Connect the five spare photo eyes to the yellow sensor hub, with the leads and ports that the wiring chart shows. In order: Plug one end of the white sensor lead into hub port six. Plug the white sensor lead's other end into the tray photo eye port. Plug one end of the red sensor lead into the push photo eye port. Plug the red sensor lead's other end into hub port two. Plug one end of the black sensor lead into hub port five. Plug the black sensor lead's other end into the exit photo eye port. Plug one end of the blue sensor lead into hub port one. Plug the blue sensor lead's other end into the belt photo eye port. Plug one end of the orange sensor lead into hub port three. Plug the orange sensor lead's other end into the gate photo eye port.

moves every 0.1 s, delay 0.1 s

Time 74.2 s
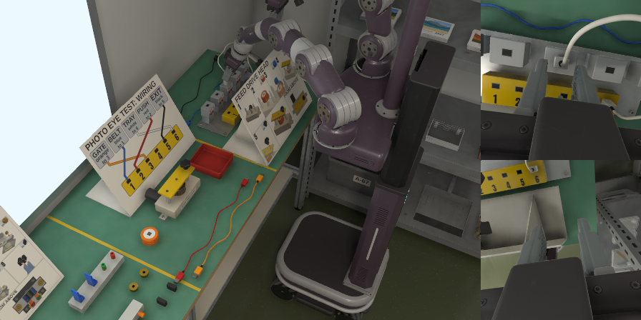C547 R535791697494600503545500589040e585700657 L489834675469594515546500589032e537746614

L529462484
L543473477499500499500
L550477473
L541465477
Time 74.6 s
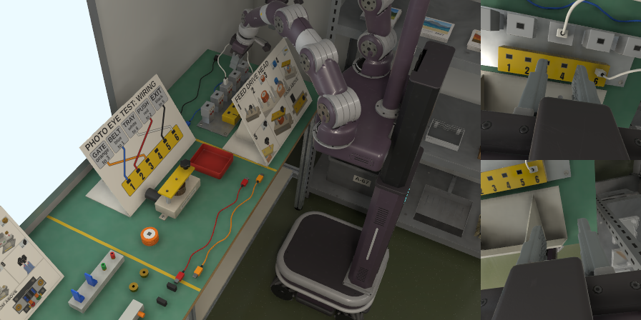C547 R534791697494600503545500589040e585700657 L499817671474596513546500589032e542728609

R501499497 L526450482498502499508
R505501489501495497500 L510447478496510502500
R511503479501490495500 L499454467493519505500
R518504467501484492500 L490469453489526504500
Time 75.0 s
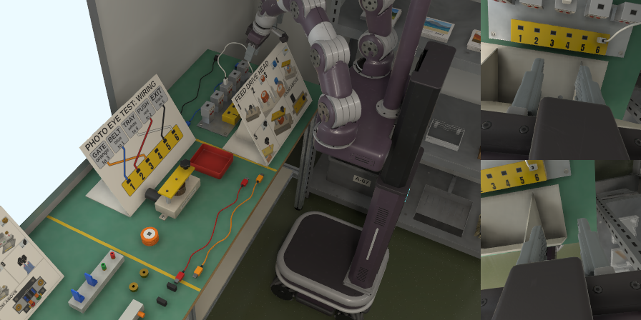C547 R536792695495600503543499590040e586700656 L511799662474596513551502586040e551711599

R523506458502479490500 L485483444486530501500
R525509452502474488500 L482493438483531499500
R524512450502472486500 L481498435482531498500
R521515450502470485500 L481500434481530497500
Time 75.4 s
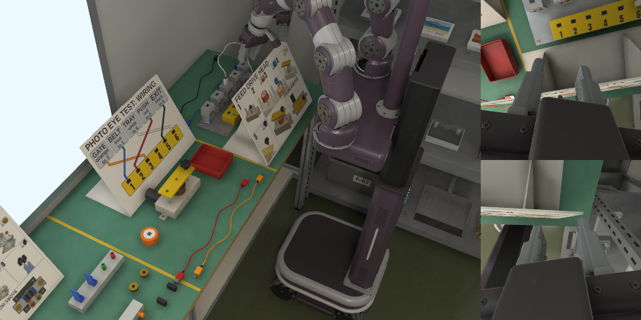C547 R545795679508599507514492599040e588697648 L505791640475596507581518556040e551700586

R517516452502470486500 L480500434481530496500
R513518454501470486500 L480499434481530497500
R509519457501471486500 L480499434481530497500
R506520462501473486500 L480499434481530497500
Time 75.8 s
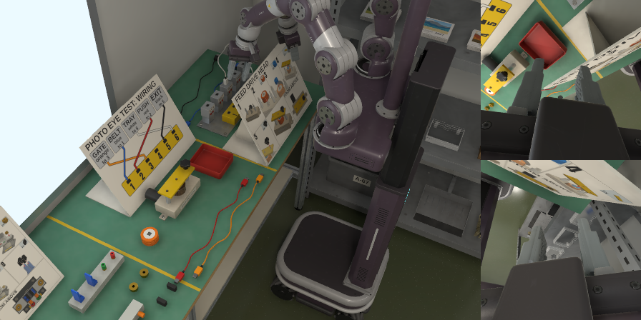C547 R552802659523596518469490595040e586697638 L496791613478597492597522510040e548697576

R502519467501476488500 L480501434481529497500
R500517473501480491500 L480508435481529497500
R499513479501484493500 L481516439482528498500
R499509486500488495500 L484526448485525498500
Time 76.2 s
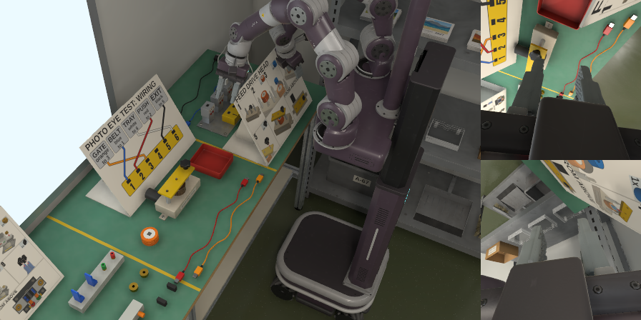C547 R553810646531590530437496577040e577703630 L487793586476594476592514463040e545695568

R500506491500492496500 L488533458487520499500e478512499
R500503495 L492534471490515499500e478515503
L495530481494510500500e482515504
R501500500 L498523488496506500500e486513503
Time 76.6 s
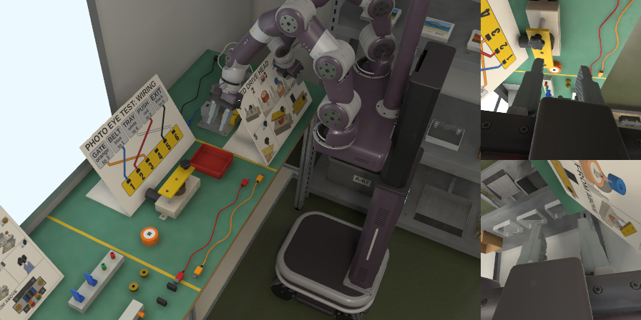C547 R552813641532588535427499569040e573706626 L481805568470590468577502436040e537700567

L500514493498504501500e491508502
L501507496
L501502499499501500500
L501499500
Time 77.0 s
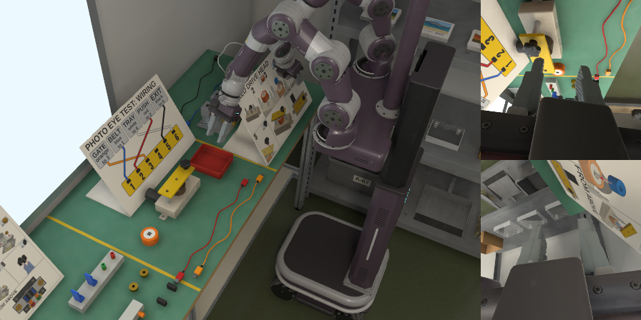C547 R552813641532588535427499569040e573706626 L480813564468589466573500431040e533704568

hold
hold
hold
R502499501
L502499501
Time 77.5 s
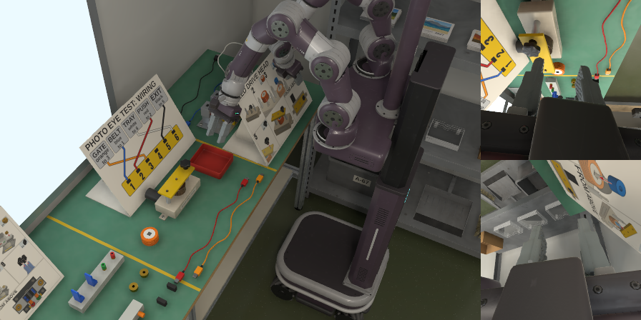C547 R552813641532588535427499569040e573706626 L480813564468588466572499431040e532704568

hold
hold
hold
B500503502
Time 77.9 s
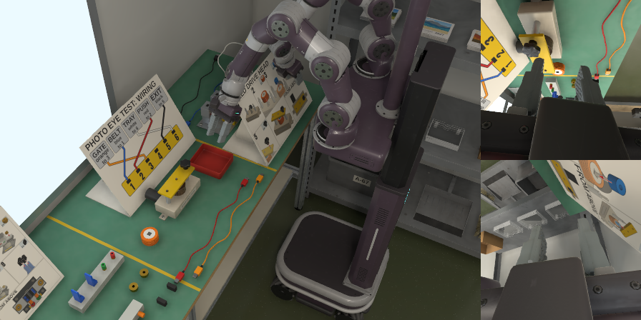C547 R553813641532588535427500569040e573706626 L480813565468588466572499431040e533704568

B500511506
B499523513
B499535519
R499499494 B498546525
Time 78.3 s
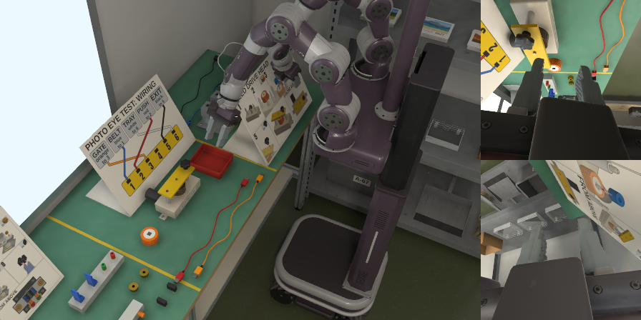C547 R549813635531588535426500567040e570706621 L479812557469588464574499433040e531704562

B498554530
B497560534
B497564537
B497566538
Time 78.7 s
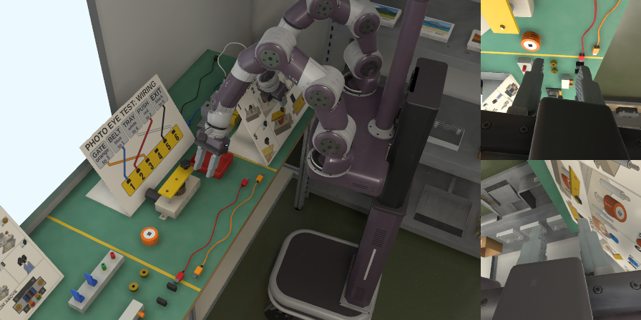C547 R534813607528588538420500560040e558706598 L471813522473588462580499440040e524704536

B497566537
B497563535
B497556532
B498549527
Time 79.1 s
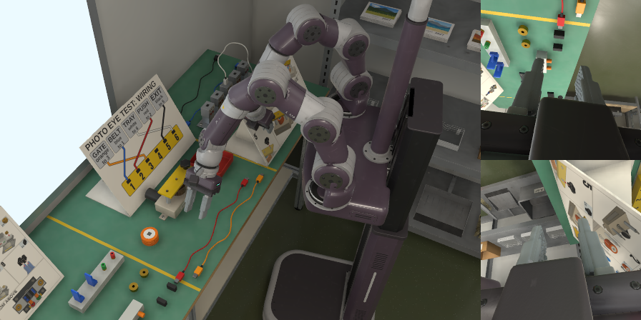C547 R521813573524588541414499551040e546706567 L468813482477589460586499449040e519704502

B499539522
B499527515
B499514508
hold
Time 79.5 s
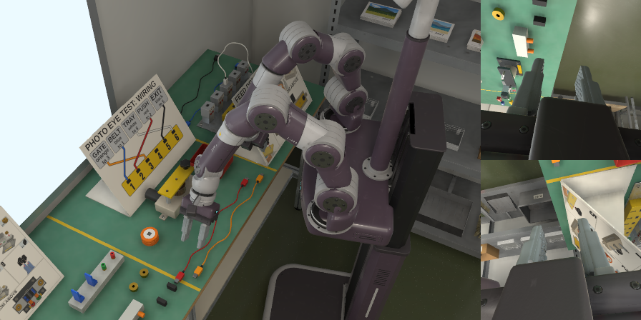C547 R516813554521588543411499546040e540706547 L468813461479589459589499454040e517704480

hold
hold
hold
hold
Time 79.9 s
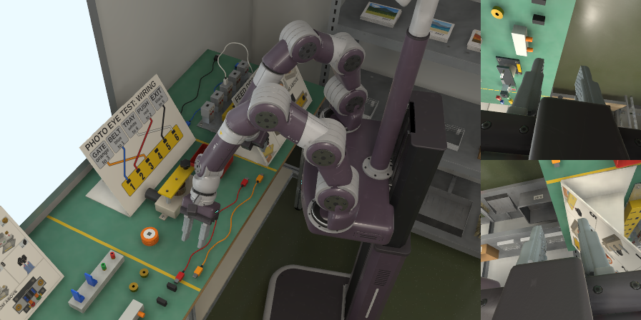C547 R516813555521588542411500546040e540706546 L468813461479588458589499454040e517704479

hold
hold
hold
R499509502 L498509503499500501500
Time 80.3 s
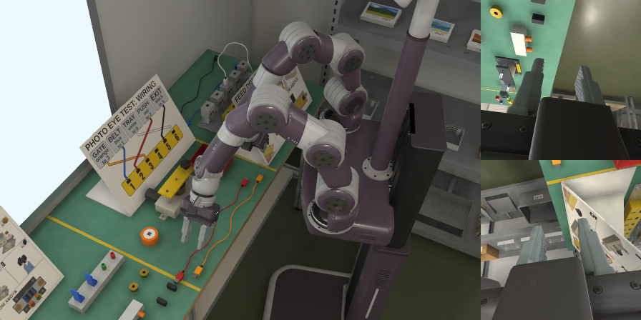C547 R516813555521588542411499546040e540706546 L468813461479588458589499454040e517704479

R496521502501500499500 L495520503498500501500
R493533503503500498500 L491532505496500502500
R490541503503500499500 L488540506495500503500
R489548504503500499500 L487546508495500503500
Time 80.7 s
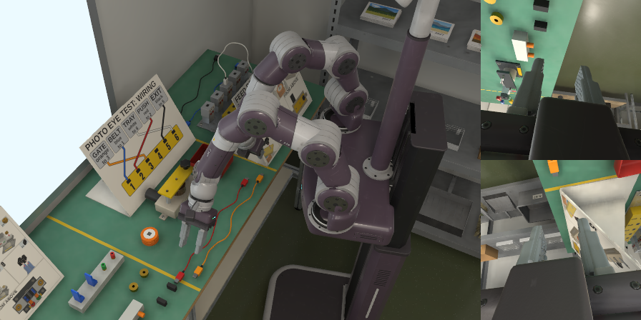C547 R513823556523586545411500546040e534712544 L465823462478586455589499455040e511711481

R490550505503499499500 L487548509495501503500
R491548505503499499500 L488546508495501504500
R492542504503500499500 L489541507496501504500
R493535503 L491533506497501503500
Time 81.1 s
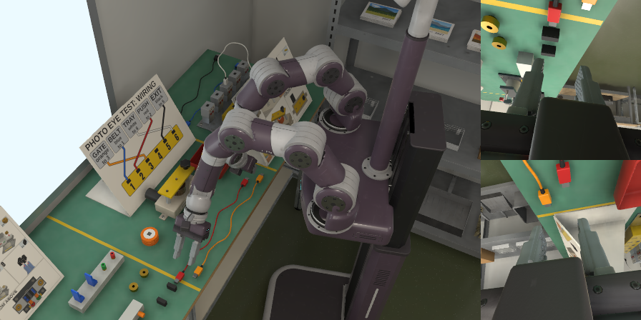C547 R509844557526583549411501546040e521731540 L459843465474582448589499455040e501730488

R494527502501499500500 L493526505497501502500
R496519502 L496518504498500502500
R498513501 L497512503499500502500
R500506501500500501500 L499505502
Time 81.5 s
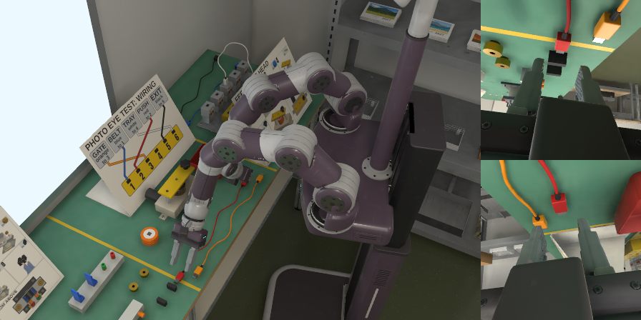C547 R506855558527582551411501546040e516743539 L456854467473579445589500455040e497743492

hold
hold
hold
R500507501500500500492 L500505499500501500492
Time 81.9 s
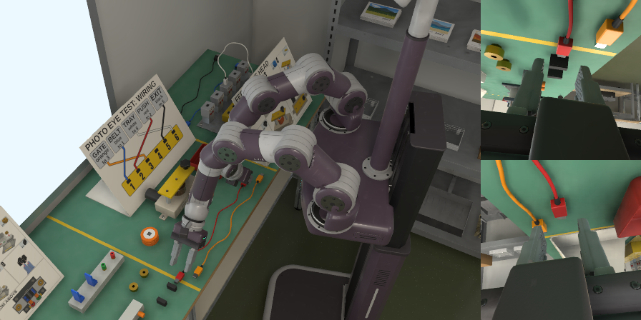C547 R506856558526582551411500546040e516745539 L455855468472579445589500454040e497745492

R500515501501500500500 L500511498
R501517502 L500514497
R502514502 L500512498
R503511502 L501509499
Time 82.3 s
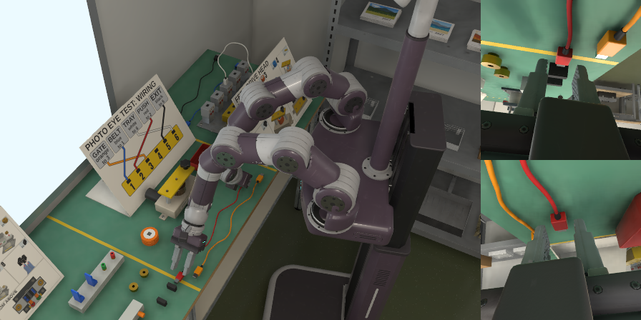C547 R506861559527582552411500546032e515750538 L455860467472579446589500454032e496749492

R503509502 L501506499500501501500
L501505499
R501502501 L501505499
L500505499
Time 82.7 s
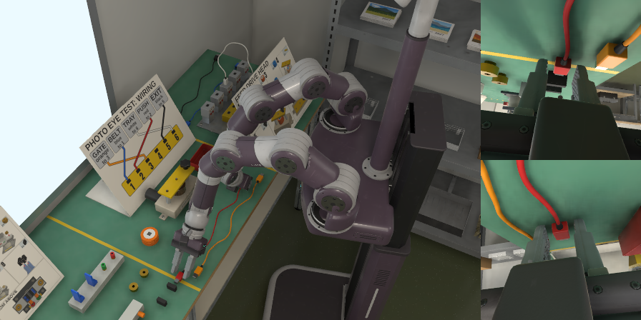C547 R506864559526582551411500546032e514753539 L455863466471579446588500453032e495752491

L500504499
hold
hold
R501502501500500500468 L501501500500500499468
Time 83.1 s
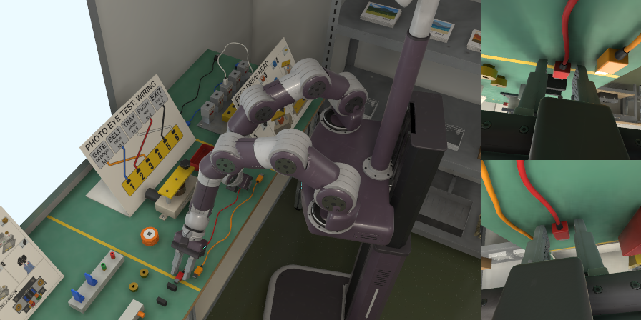C547 R506864559527582551411500546032e514753539 L455864466470579446588501453032e495754491

R501501501
hold
hold
hold
hold
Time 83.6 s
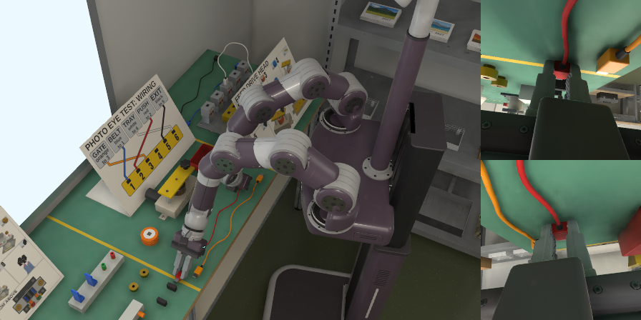C547 R506864559527582551411500546017e514753539 L454864466471579446588500453017e495754491

R500490498500501502500 L503490503501497501500
R498478495499503505500 L505477506503494503500
R495463491499506507500 L506462510506491505500
R494454490499509509500 L507452513509488506500
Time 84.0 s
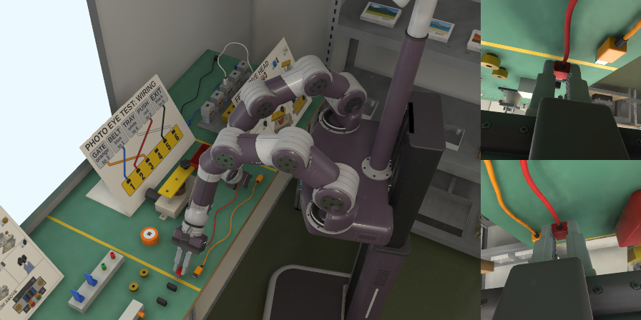C547 R505858558524583550413496548017e515748539 L455858467471580447591504458017e496749491

R492446491497512511500 L506445514512483507500
R490443494495515513500 L504444513515478507500
R489442498494518516500 L501445512517474508500
R487441501493521518500 L498447512519473508500
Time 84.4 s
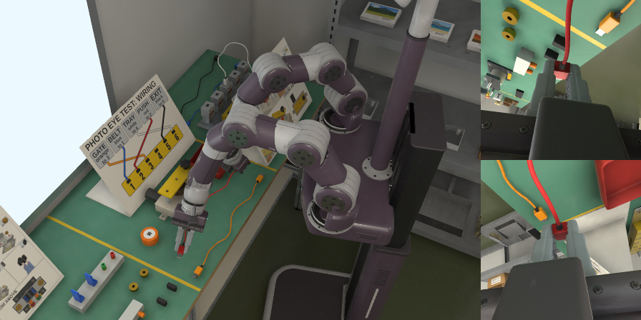C547 R501836554516590541425485564017e523728542 L457836473475586456597521485017e503728490

R485441504492522519500 L497449512519472508500
R482442506492523519500 L495451513520472508500
R474447510491524519500 L493455517519472507500
R465454515491524518500 L490459522519472507500
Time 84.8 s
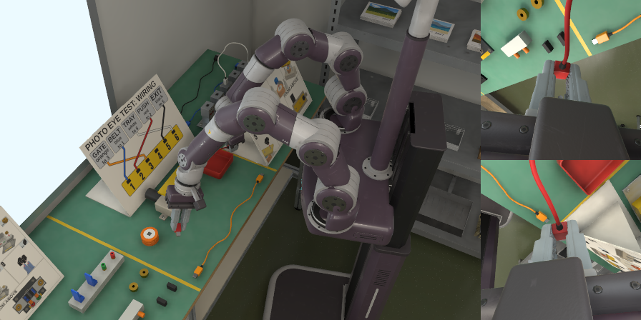C547 R494812556501596527455476586017e537707551 L455815478478593472590530531017e512710484

R456465520491522516500 L486465528518471506500
R450475523491520514500 L482471534518471505500
R447485526491518512500 L478477542518471505500
R447493526492516510500 L476483547517471504500
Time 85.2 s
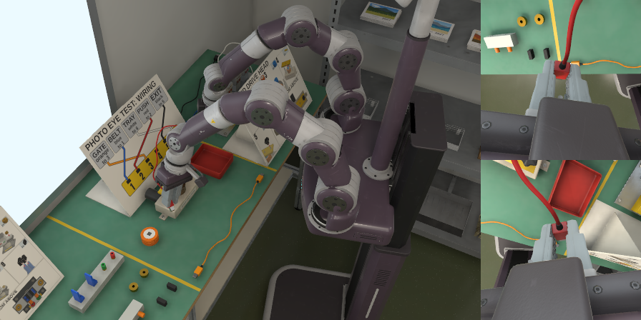C547 R475799564487598515489484598017e539702559 L449801490478597488566524571017e515704483

R450496524493515508500 L475489548516473503500
R456497522493513507500 L476494545514476503500
R464498518494510507500 L480496539512480502500
R472498514496508506500 L485496532510485502500
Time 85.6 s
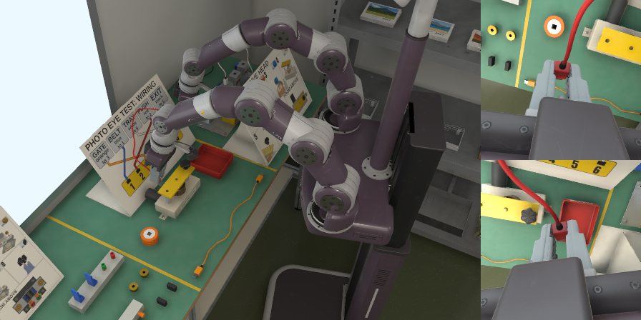C547 R454797574479598507511495599017e529709566 L438797510477597499534509594017e511709489

R481498509498506504500 L490497522507489502500
R488498506498504503500 L494498514505493501500
R494499502 L497498507503496501500
hold
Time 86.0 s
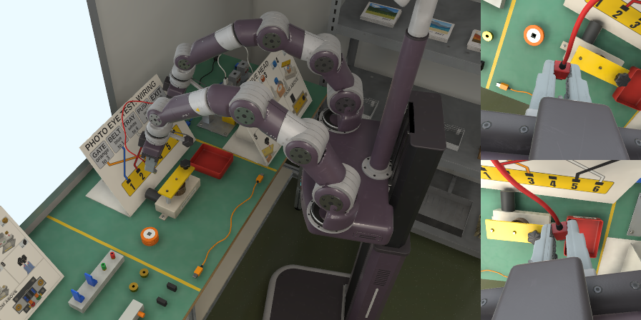C547 R446797578475597505519500598017e524713569 L434797518475597505520500598017e508713492

hold
hold
R501499500
R501499500
hold
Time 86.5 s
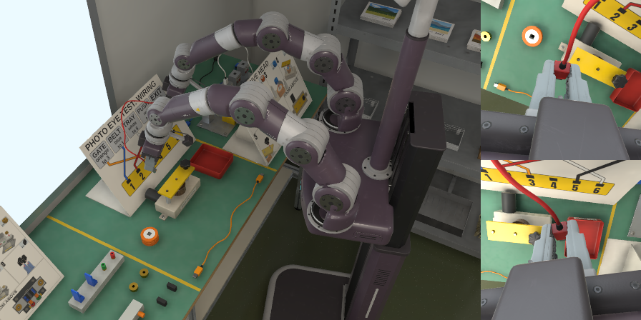C547 R445797578475597505519500598017e524713569 L434797518475597505519500598017e508713492

hold
L501499499 B500498499
B498490495
B496479490
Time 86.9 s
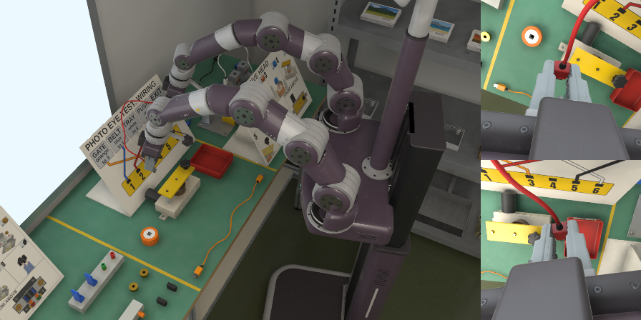C547 R446797578475597505519500598017e524713570 L434797519475597505520500598017e508713493

B494468485
B492457479
B490449475
B489442472
